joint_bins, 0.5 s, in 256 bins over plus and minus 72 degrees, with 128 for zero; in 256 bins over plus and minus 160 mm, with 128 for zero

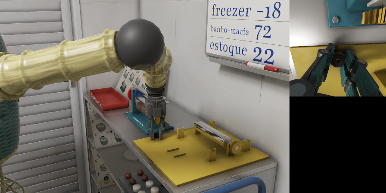R joints 113 48 51 112 97 65 -8, 686 -239 30, 0 0 -100, 91 -42 0, 23. Torso joints 696. Base. Camera 89 -1170 546, 48 82 -30, 86 -51 -2

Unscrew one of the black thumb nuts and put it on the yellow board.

128 128 128 128 128 128 128 101 128 128 128 128
